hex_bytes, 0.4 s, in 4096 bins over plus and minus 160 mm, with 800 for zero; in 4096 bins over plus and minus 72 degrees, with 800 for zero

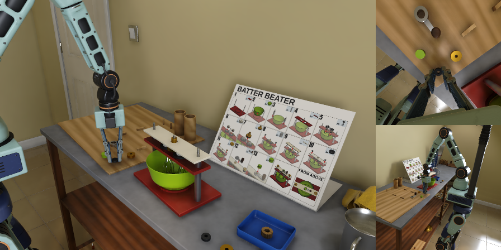R -264 518 940, 0 100 0, 97 0 24, 21. Base. Camera 559, 0 39 92, 100 0 0

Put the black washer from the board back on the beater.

7FF7FE75A800800800FFF800800800
